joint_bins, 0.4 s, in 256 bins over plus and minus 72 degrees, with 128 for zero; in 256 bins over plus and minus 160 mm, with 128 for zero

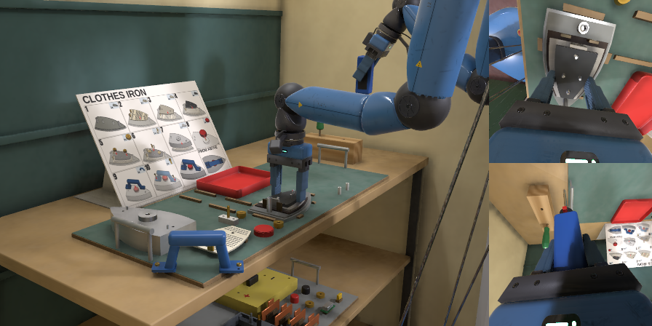R joints 17 -1 135 14 -106 -20, 463 -279 289, 50 8 -86, -17 99 0, 46. L joints -11 2 90 0 -92 -79, 442 144 43, 0 0 -100, 100 0 0, 58. Torso joints 769. Base. Camera -165 1154 427, 57 -78 -26, -81 -59 1

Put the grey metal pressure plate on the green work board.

128 128 128 128 128 128 98 128 128 132 128 124 128 130 128 128 128 128
